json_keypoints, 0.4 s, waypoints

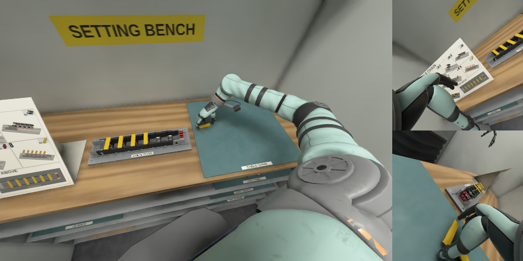R 465 -308 27, -1 0 -100, 9 100 0, 47, tips 13 -1 105, 12 80 105, 6 36 63. L 323 340 265, -1 0 -100, -100 -1 1, 81, tips 13 10 103, 18 -89 104, 3 -90 105. Base. Head -29 47. Camera 107 -39 540, 53 -33 -78, -48 -87 4
{"right": {"points": [465.6, -308.4, 147.0, 461.9, -341.7, 27.0, 467.9, -274.9, 27.0], "thumb": [12.8, -1.4, 104.6], "index": [12.3, 80.3, 105.2], "middle": [5.6, 36.3, 62.5]}, "left": {"points": [323.6, 339.1, 384.7, 272.5, 339.1, 265.0, 373.1, 340.1, 264.4], "thumb": [12.7, 10.3, 103.3], "index": [17.8, -89.1, 104.3], "middle": [3.5, -89.5, 105.2]}, "base": [0.0, 0.0, 0.000], "head": [-0.506, 0.821]}

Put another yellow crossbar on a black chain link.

{"right": {"points": [465.5, -307.9, 144.0, 462.2, -338.7, 24.0, 467.8, -277.1, 23.9], "thumb": [12.8, 3.6, 104.6], "index": [13.3, 74.3, 105.2], "middle": [5.7, 36.3, 61.8]}, "left": {"points": [323.5, 339.1, 384.7, 272.4, 339.0, 265.0, 373.0, 340.0, 264.4]}}
